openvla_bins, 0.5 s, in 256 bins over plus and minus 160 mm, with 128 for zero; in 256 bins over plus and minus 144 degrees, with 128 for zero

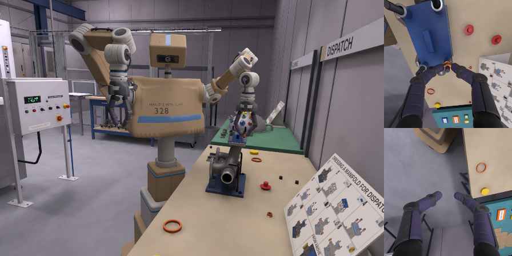R -260 -20 834, -3 98 22, 84 15 -52, 24, tips 0 -20 145, 0 20 146. L 238 22 1043, -4 97 22, 92 12 -36, 11, tips 0 13 146, 0 -14 146. Base. Camera 523, 4 -98 -22

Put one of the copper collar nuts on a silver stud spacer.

128 128 128 128 128 128 48 128 128 128 128 128 128 128 127 128 126 179 139 0 128 128 128 128 128 128 128 128 128
